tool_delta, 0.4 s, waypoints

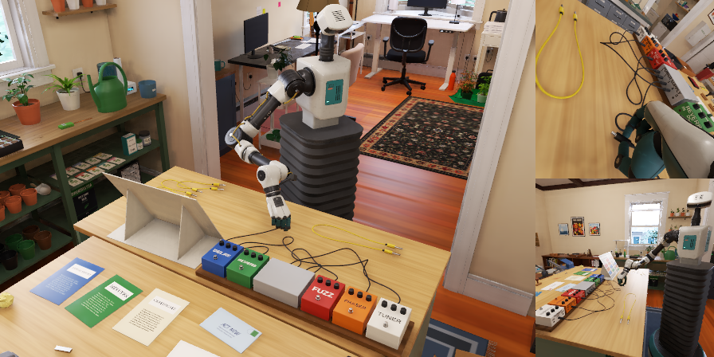R 57 1028 1472, 0 100 0, 41 0 -91, 1, tips 18 35 106, 19 56 108, 6 45 63, -10 42 56, -22 42 51. Base. Camera 1051, 0 48 88, 100 0 0

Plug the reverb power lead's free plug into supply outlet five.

R479496442501500519499t501507497i501492496m500499501r500500500l500500500 B500500500
